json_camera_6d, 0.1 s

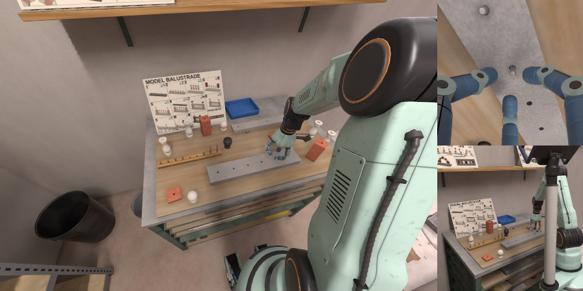R 269 36 708, 0 64 77, -62 61 -50, 32, tips 0 -24 146, 21 12 146, -21 12 146. Base. Head -14 50. Camera 646, 0 -64 -77
{"arm": {"position": [0.269, 0.036, 0.708], "rotation": [0.788, 0.473, -0.396, -0.616, 0.606, -0.503], "gripper": 0.032, "thumb": [0.000, -0.024, 0.146], "index": [0.021, 0.012, 0.146], "middle": [-0.021, 0.012, 0.146]}, "base": [0.000, 0.000, 0.000], "head": [-0.244, 0.872]}

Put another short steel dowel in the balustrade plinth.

{"arm": {"position": [0.259, 0.017, 0.685], "rotation": [0.793, 0.464, -0.395, -0.609, 0.606, -0.511], "gripper": 0.032, "thumb": [0.000, -0.024, 0.146], "index": [0.021, 0.012, 0.147], "middle": [-0.021, 0.012, 0.146]}, "base": [0.000, 0.000, 0.000], "head": [-0.244, 0.873]}
